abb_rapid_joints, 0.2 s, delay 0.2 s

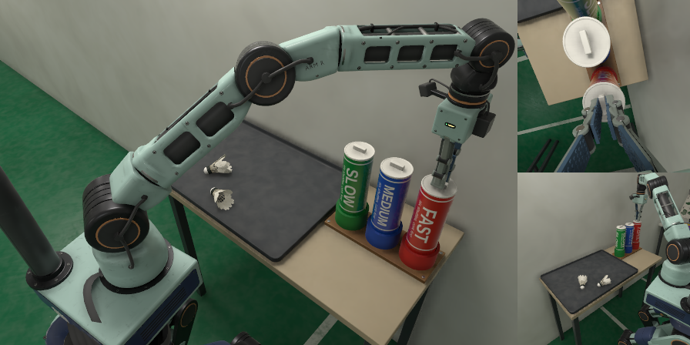R joints 35 49 -24 47 18 87 47, 482 -453 276, -1 0 -100, 99 -16 -1, 9. Torso joints 280. Camera -214 -517 845, 60 46 -66, 56 -82 -6
MoveAbsJ [35.0,49.4,-24.4,47.0,18.0,86.6,46.5], vmax, fine, tool0;
g_MoveTo 9.2;
Set_torso [279.5];

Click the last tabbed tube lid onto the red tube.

MoveAbsJ [34.9,49.5,-24.4,47.5,18.0,86.1,46.4], vmax, fine, tool0;
g_MoveTo 30.4;
